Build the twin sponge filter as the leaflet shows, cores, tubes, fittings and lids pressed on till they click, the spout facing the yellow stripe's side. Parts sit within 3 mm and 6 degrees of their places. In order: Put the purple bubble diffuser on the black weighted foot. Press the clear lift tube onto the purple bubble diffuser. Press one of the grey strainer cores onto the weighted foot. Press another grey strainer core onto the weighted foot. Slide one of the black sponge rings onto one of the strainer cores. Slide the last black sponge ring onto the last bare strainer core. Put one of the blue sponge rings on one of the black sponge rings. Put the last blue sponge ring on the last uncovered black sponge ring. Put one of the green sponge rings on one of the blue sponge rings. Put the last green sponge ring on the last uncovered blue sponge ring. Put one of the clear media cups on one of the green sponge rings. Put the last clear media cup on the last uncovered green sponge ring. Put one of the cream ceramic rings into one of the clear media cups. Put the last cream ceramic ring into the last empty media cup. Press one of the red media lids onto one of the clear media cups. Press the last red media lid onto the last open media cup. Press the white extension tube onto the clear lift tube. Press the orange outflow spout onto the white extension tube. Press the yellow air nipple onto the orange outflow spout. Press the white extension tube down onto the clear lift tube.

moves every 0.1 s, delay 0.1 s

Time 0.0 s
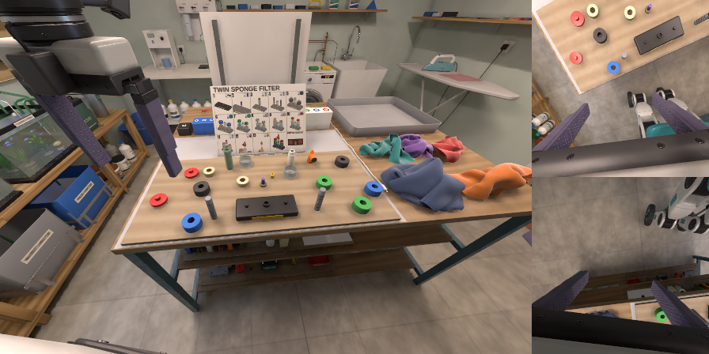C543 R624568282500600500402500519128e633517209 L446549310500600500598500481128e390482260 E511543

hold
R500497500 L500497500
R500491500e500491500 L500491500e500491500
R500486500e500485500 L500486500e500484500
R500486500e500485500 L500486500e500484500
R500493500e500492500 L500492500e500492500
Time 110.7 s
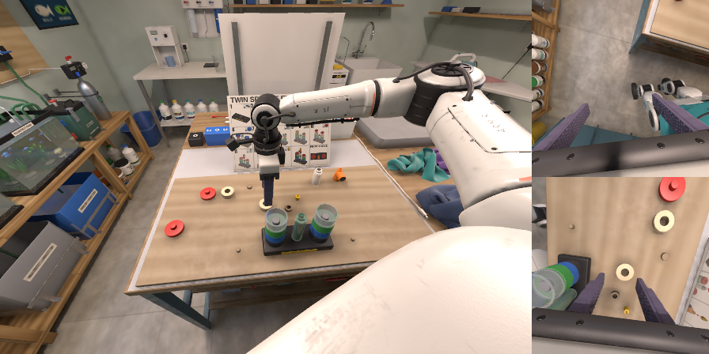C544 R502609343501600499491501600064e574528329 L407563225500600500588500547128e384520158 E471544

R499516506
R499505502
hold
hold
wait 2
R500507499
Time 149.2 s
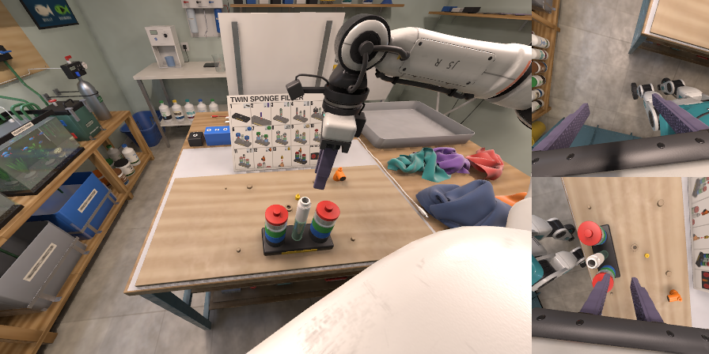C544 R534578330500600499529501596042e606523311 L407563226500600500588500547128e384519158 E471544

R519516526501518499500
R519515526501518499500
R520515527501518500500
R520515526500518500500
R520515526500518500500
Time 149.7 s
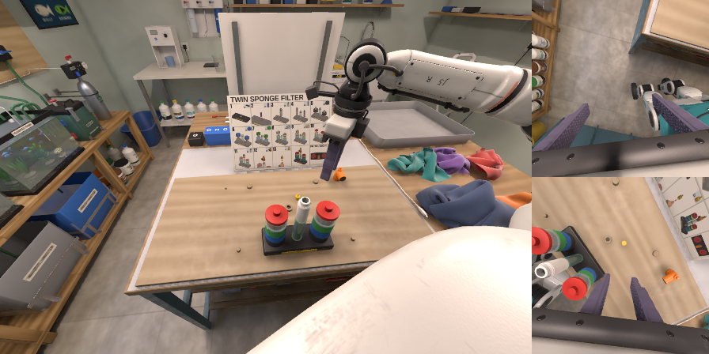C544 R546586344500600500561500580042e611528308 L407563226500600500588500547128e384519158 E471544

R519515527501517500500e502501498
R519515526501517499500
R520514526501518499500
R520515526501518500500
R519515527501518500500
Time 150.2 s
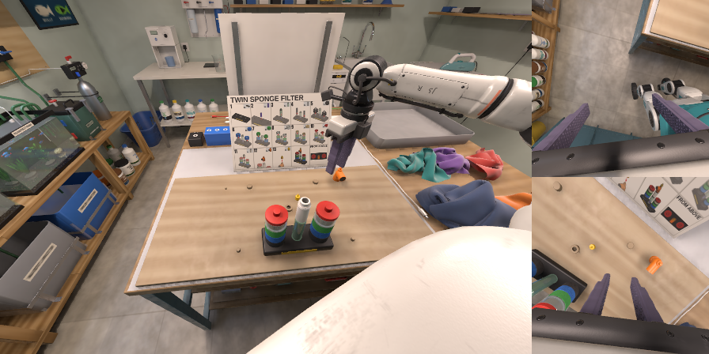C544 R556594357500600499582500557042e611529308 L407563225500600500588500547128e384520158 E471544

R519515527501518500500
R520515526500518500500
R520515526500517500500
R517513523501515499500
R514511518501513499500
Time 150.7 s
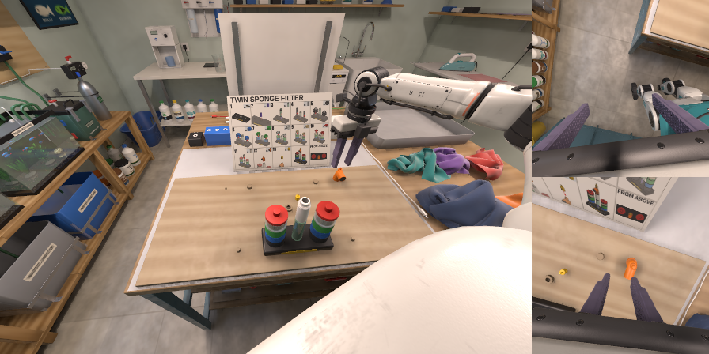C544 R568603374500600499597501522042e608531311 L407563226500600500588500547128e384520158 E471544

R508506511501508500500
hold
hold
hold
hold
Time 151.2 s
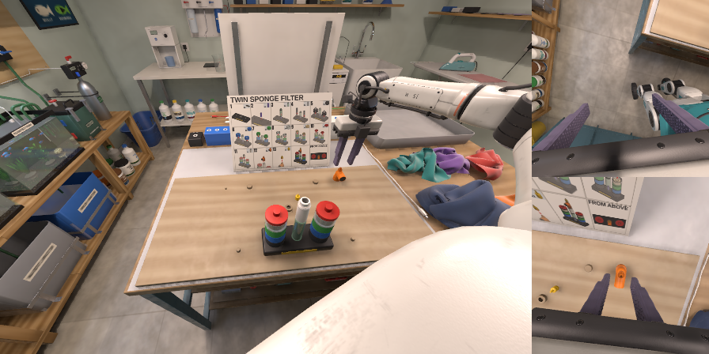C544 R572606379500600500600500510042e606531313 L407563225500600500588500547128e384520158 E471544

R501512501
R501525502e497502502
R501534502
R500536501
R500531500
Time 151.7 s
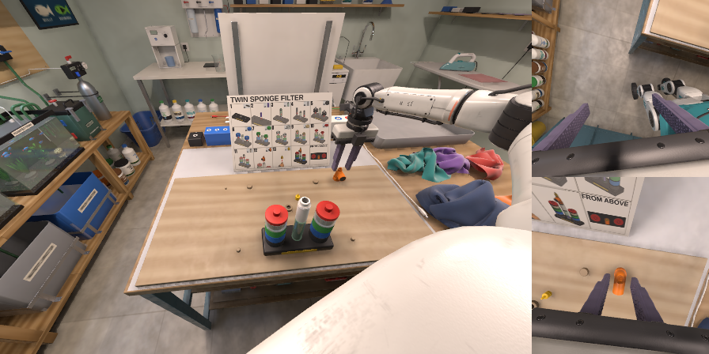C544 R572615379500600500600500510042e605532314 L407563225500600500588500547128e384519158 E471544

R500522500501500500460
R500512500501500500460
R500504500500500500460
R500501500
R500500500500500500464
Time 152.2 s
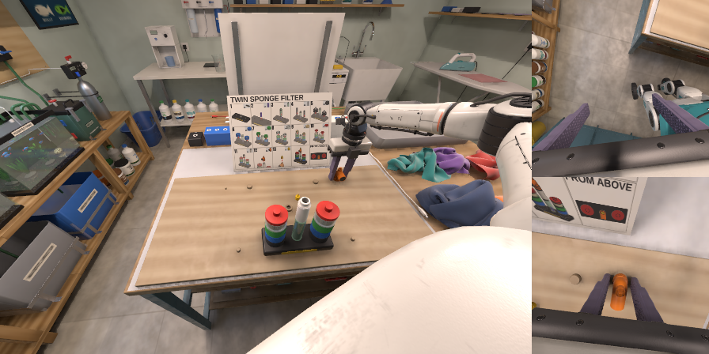C544 R572626379500600500600500510036e603535315 L407563225500600500588500547128e384519158 E471544

hold
hold
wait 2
R500487500
R498472498
R490465487
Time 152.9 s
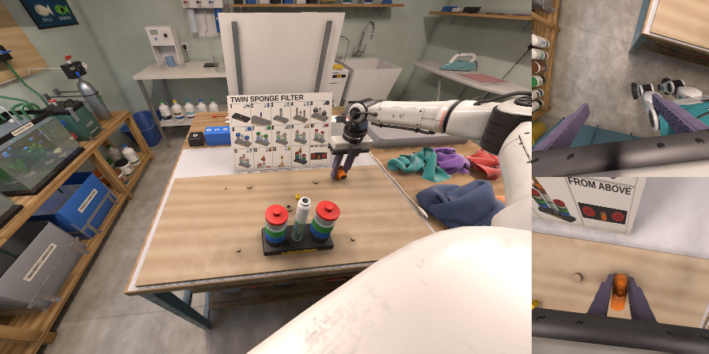C544 R572622379500600500600500510029e604535314 L407563225500600500588500547128e384519158 E471544

R482466476
R477469469
R475473466
R474475464
R473475464e504493495
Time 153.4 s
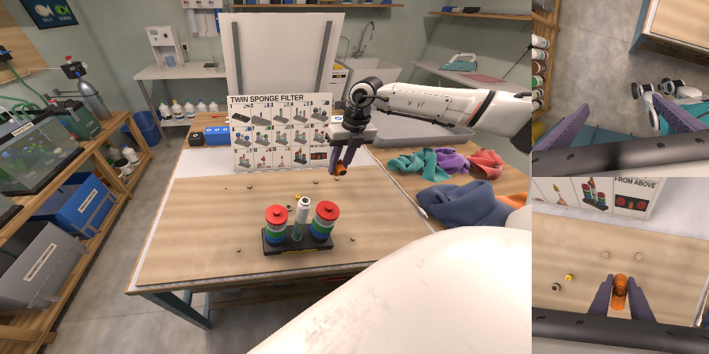C544 R561605364500600501600500510029e611532309 L407563225500600500588500547128e384519158 E471544

R473475464
R473475464
R472475463
R472474464
R473475463
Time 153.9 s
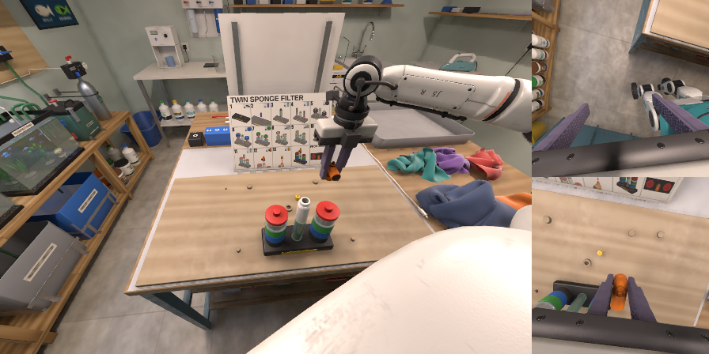C544 R546591345500600501600500510029e612529307 L407563225500600500588500547128e384520158 E471544

R473475463
R472475464e487482509
R472475464
R472478463
R473484463
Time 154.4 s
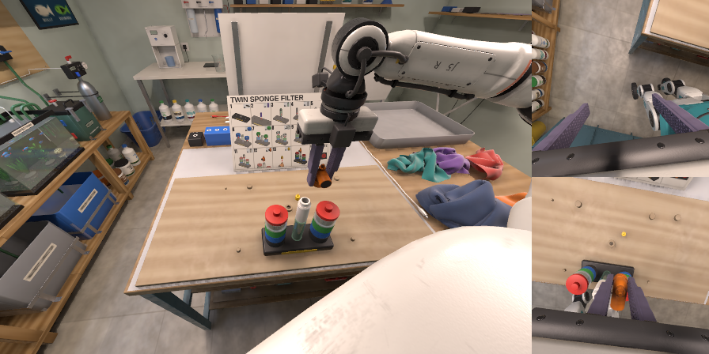C544 R531577325500600501600499510029e605521312 L407563225500600500588500547128e384519158 E471544

R479496472
R487507483
R494508492
hold
hold
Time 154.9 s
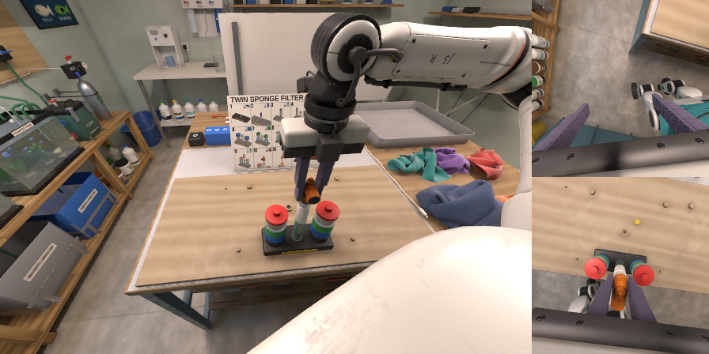C544 R523576314501600500600499510029e598516316 L407563225500600500588500547128e384519158 E471544

hold
R499503500500501500500
R499506500500502500500
R499507500
R500506500
R500506500
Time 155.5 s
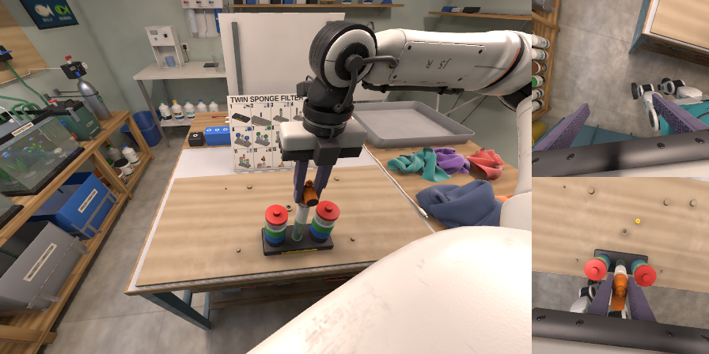C544 R523578314500600500600500508029e598516316 L407563225500600500588500547128e384520158 E471544

R500507500
R500508500
hold
hold
R500499500
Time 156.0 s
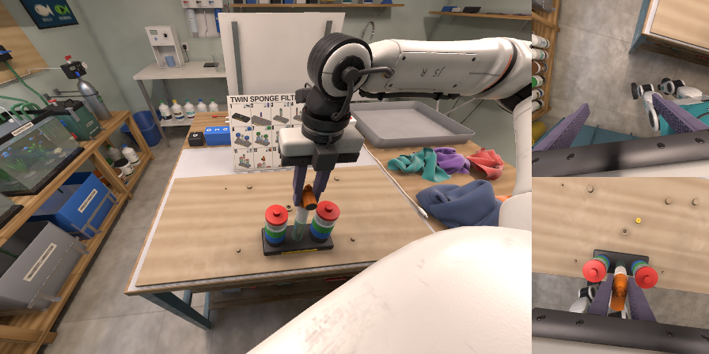C544 R523581314500600500600500508029e598517316 L407563225500600500588500547128e384520158 E471544

hold
R500503501
R500506500
R501506499
hold
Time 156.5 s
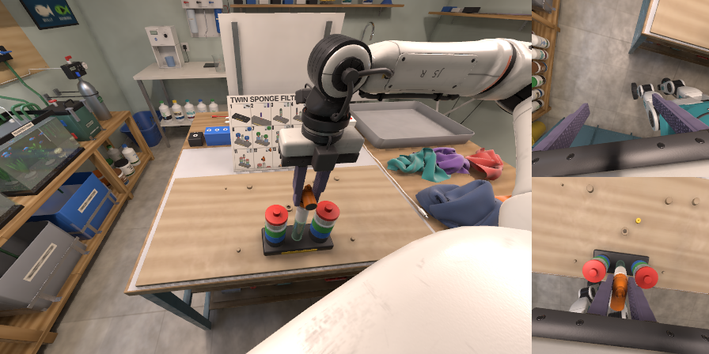C544 R523581315500600500600500508029e598518317 L407563226500600500588500547128e384520158 E471544

hold
R500505500500500500514
R500505500500500500513
hold
hold
hold
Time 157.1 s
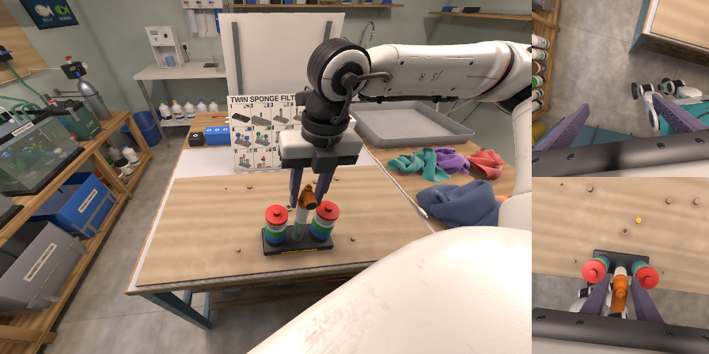C544 R523582314500600500600500508042e598518317 L407563225500600500588500547128e384520158 E471544

hold
R500500500
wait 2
R500485500
R500468500
R500456502e497482496
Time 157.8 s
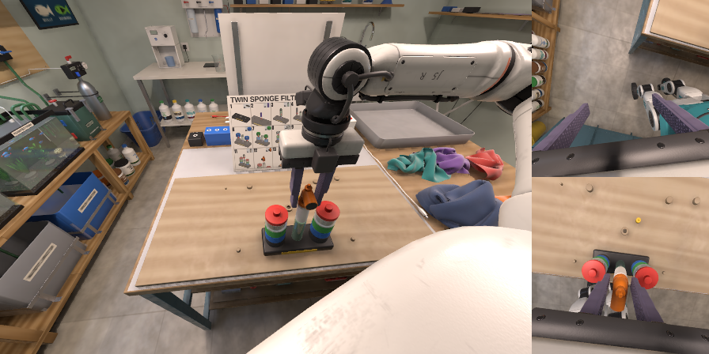C544 R523580314500600500600500508042e598517316 L407563225500600500588500547128e384520158 E471544

R501456505e497483496
R503483519e500496498
R505516532
R506536536
R506543533500499500500
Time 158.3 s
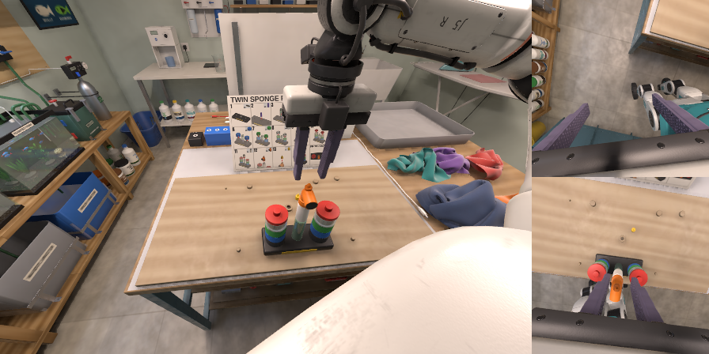C544 R524568322500600500600500508042e598514315 L407563226500600500588500547128e384519158 E471544

R505546530
R505547530
R505547531e498513504
R505546530e497510504
R504546530
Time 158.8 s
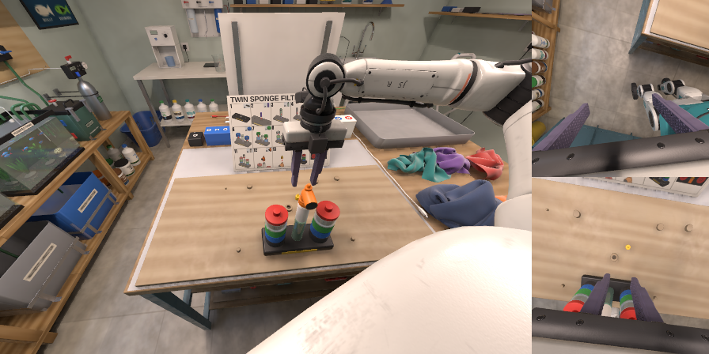C544 R527593340500600499600500509042e598523317 L407563225500600500588500547128e384519158 E471544

R505544529
R504537524
R503527517
R502515509
R500505503
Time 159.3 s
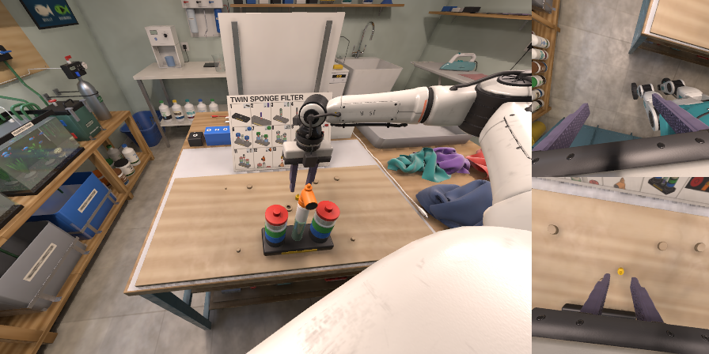C544 R529612352500600499600500509042e595529321 L407563225500600500588500547128e384519158 E471544

hold
hold
R500512500
R499524499
R499526499500499500500
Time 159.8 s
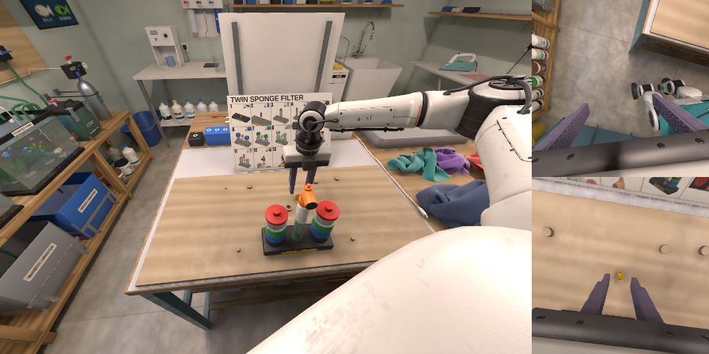C544 R529617354500600500600500509042e594530321 L407563226500600500588500547128e384519158 E471544

R500521500500499500460
R500513500500500500460
R500505500500500500460
R500501500
R500500500501500500475
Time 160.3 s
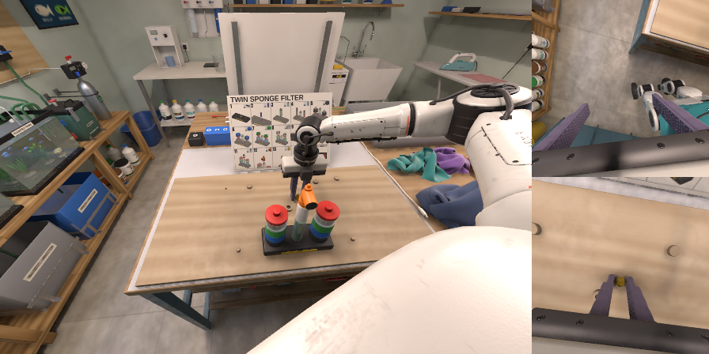C544 R529626354500600500600500510016e593534322 L407563225500600500588500547128e384519158 E471544

hold
hold
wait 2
R500486499
R500471497
R499460490e507486495
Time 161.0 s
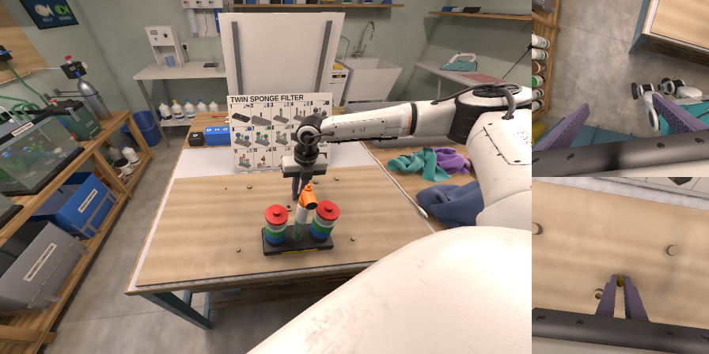C544 R529624354500600501600500510015e593533322 L407563225500600500588500547128e384519158 E471544

R497456482499500500500e507482494
R497455477e508484493
R497456474
R496456473
R495456473
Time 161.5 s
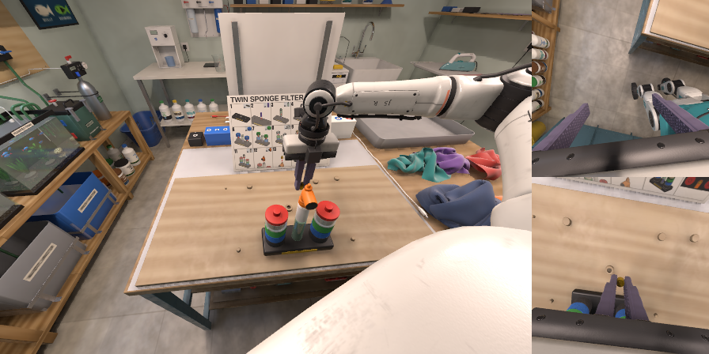C544 R528600344499600501600500510015e599525318 L407563225500600500588500547128e384519158 E471544

R496456473
R496456472
R496456472
R496457472e495479497
R495459471e493479498
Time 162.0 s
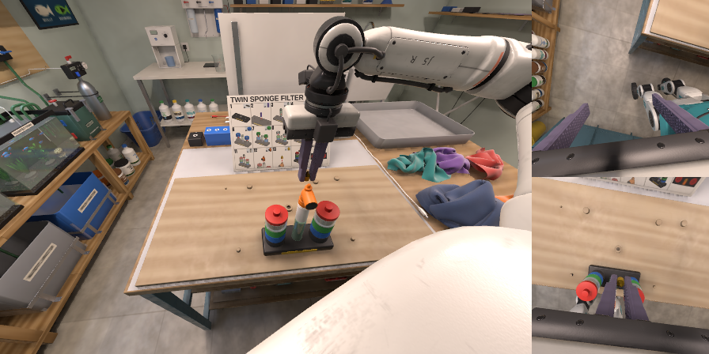C544 R526575329500600501600500510015e599518316 L407563225500600500588500547128e384519158 E471544

R495465470e492483499
R496485475e495490499
R497503482
R498506491
hold
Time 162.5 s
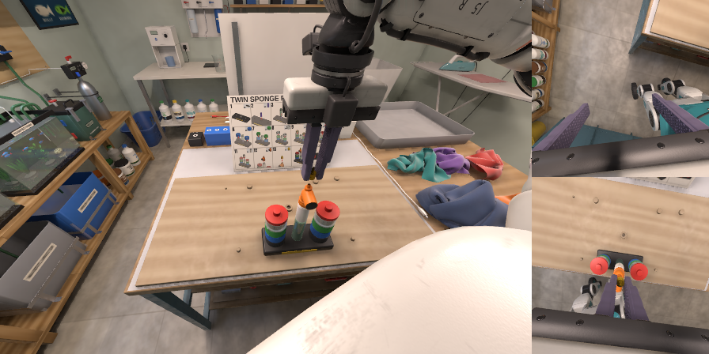C544 R524562316500600501600500510015e597511315 L407563225500600500588500547128e384519158 E471544

hold
R500503500
R499506500
R499507500
R500506501
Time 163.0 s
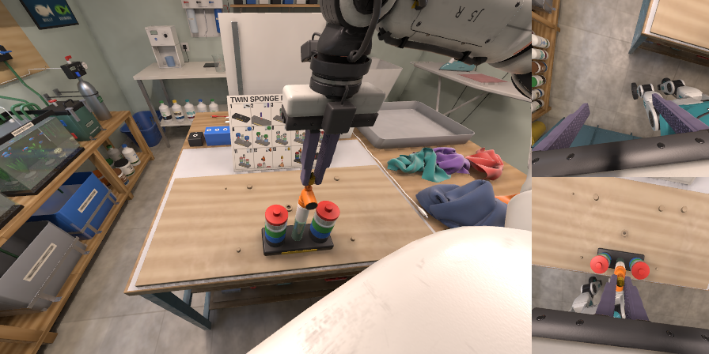C544 R523564314500600500600500510015e597511315 L407563225500600500588500547128e384519158 E471544

R500505501
R500504500
hold
R500501500
hold
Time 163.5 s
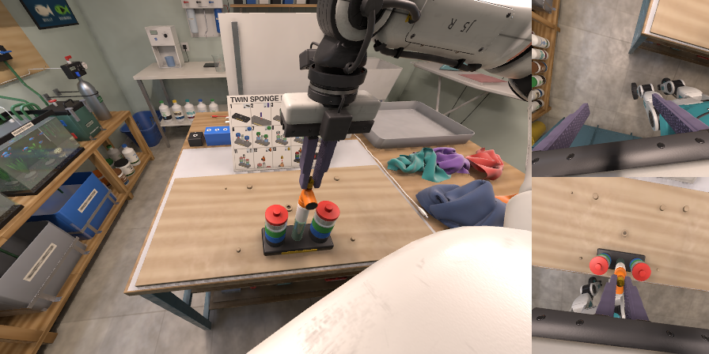C544 R523567315500600500600500510015e597512315 L407563225500600500588500547128e384519158 E471544

hold
R500503500
R500505500
hold
R500503500
hold
hold
R500503500500500500527
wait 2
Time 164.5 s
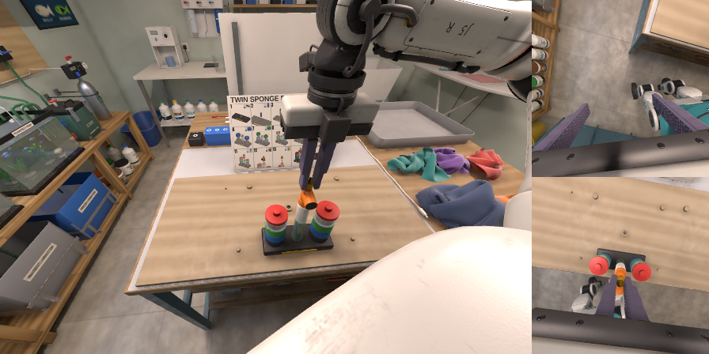C544 R523568315500600500600500510015e597513315 L407563226500600500588500547128e384520158 E471544

hold
hold
hold
hold
hold
R500510500493500499500
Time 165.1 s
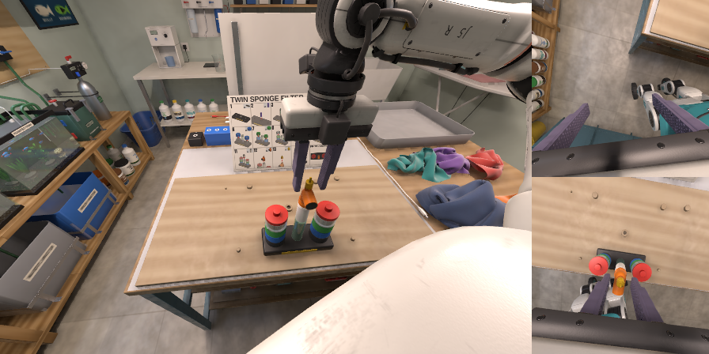C544 R523568314500600500600500510042e597513315 L407563225500600500588500547128e384519158 E471544

R500521500486500499500
R501525500483501498500
R501524500482500498500
R500524499482500499500
R499524500483500499500
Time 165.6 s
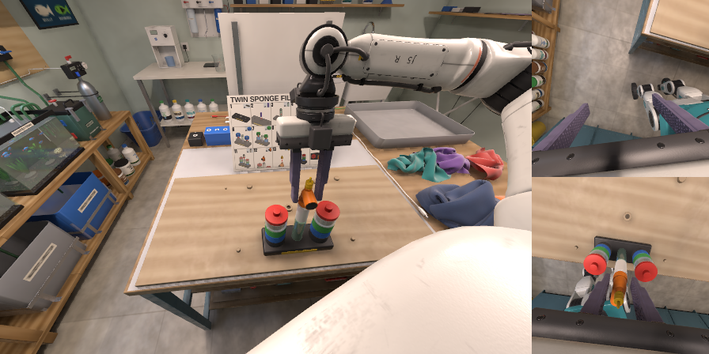C544 R523580314503596472600500510042e595519318 L407563225500600500588500547128e384519158 E471544

R500522500484500498500
R500519500486500498500
R500512500492500499500
R500504500
hold
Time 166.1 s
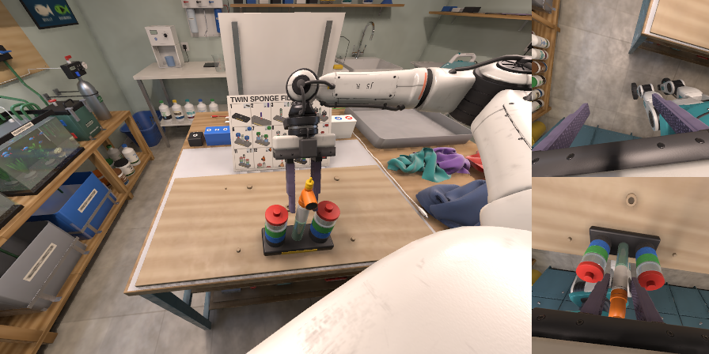C544 R523589314505586450600500509042e590525323 L407563225500600500588500547128e384519158 E471544

R500500500501500501460
R500500500500500500460e501496499
R500500500500500500460
hold
R500500500500500500470
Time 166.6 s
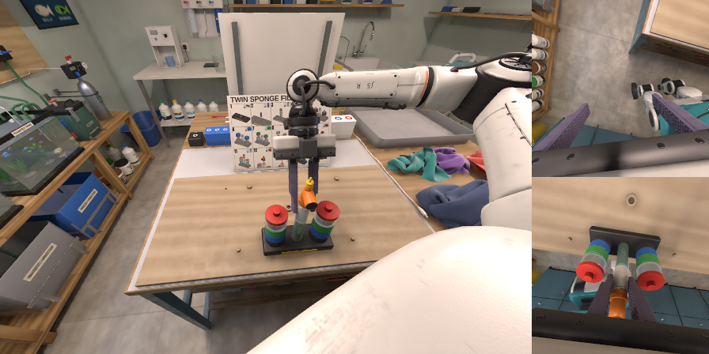C544 R523589314505587450600500509030e590524322 L407563225500600500588500547128e384519158 E471544

hold
hold
R500498500
R500496500
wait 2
R500505500
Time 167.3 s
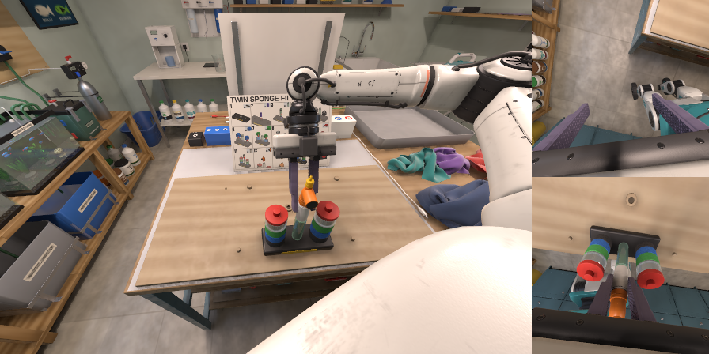C544 R523588314505587450600500509029e590524322 L407563225500600500588500547128e384519158 E471544

R500510500
R500508500
hold
hold
R500507500500500500515
R500507500500500500513
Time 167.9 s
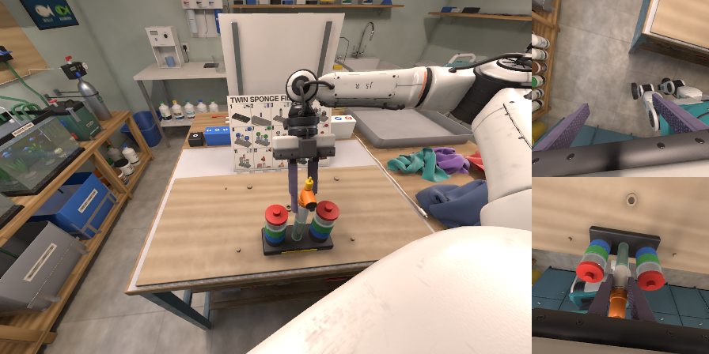C544 R523589315505586450600500509029e590524323 L407563226500600500588500547128e384520158 E471544

hold
hold
hold
hold
hold
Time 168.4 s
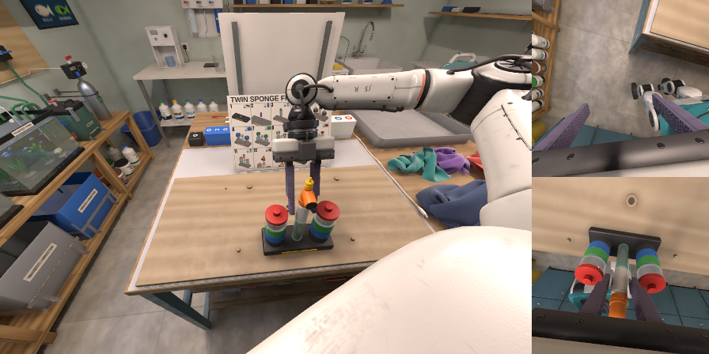C544 R523591314505586450600500509042e590525323 L407563225500600500588500547128e384519158 E471544

hold
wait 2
R500492509
R499483519
R496478528
R496478535500500500540
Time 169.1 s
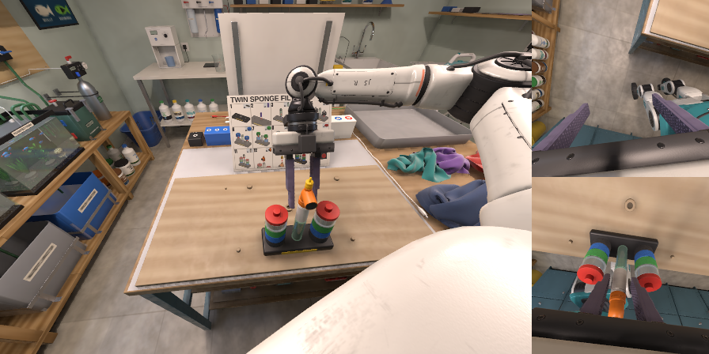C544 R523588317505586450600500509042e589524323 L407563225500600500588500547128e384519158 E471544

R496480541501500500540
R496483543501500500540
R495484543500500500540
R495486541500500500540e467488506
R497488533501500500540e471486504
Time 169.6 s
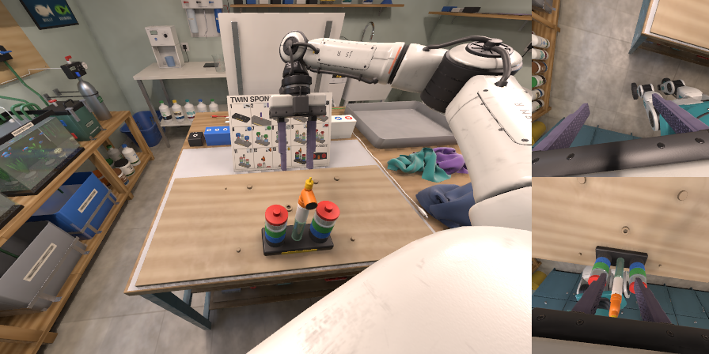C544 R520576341504586450600501509068e576521327 L407563225500600500588500547128e384519158 E471544

R498491525501500499528e476492502
R499496514
R500500504501499500500
hold
R500500500
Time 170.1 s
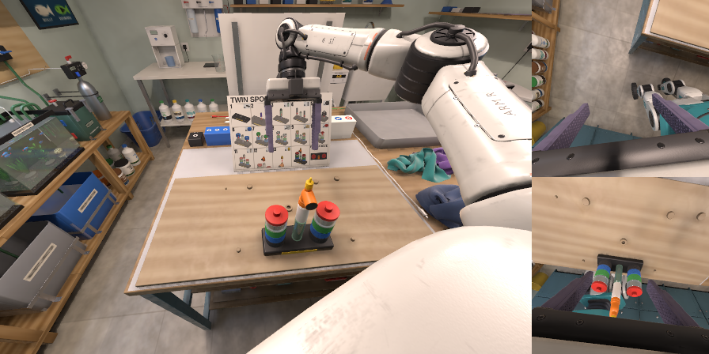C544 R520572352505586450600500509110e566517329 L407564225500600500588500547128e384520158 E471544

hold
hold
hold
hold
hold
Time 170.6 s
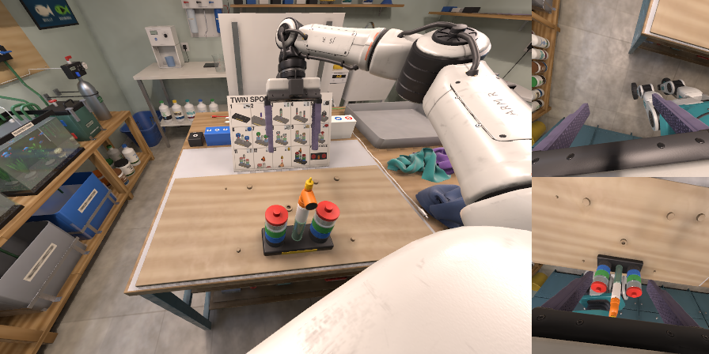C544 R519572352504587450600500510110e566517329 L407563225500600500588500547128e384520158 E471544

hold
hold
hold
hold
hold
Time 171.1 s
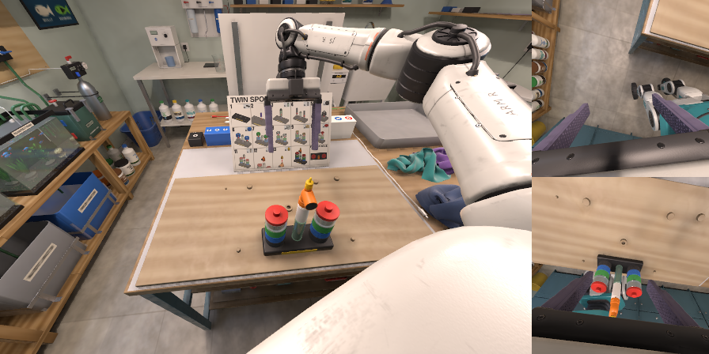C544 R519572352505587450600500510110e566517329 L407563225500600500588500547128e384520158 E471544

done
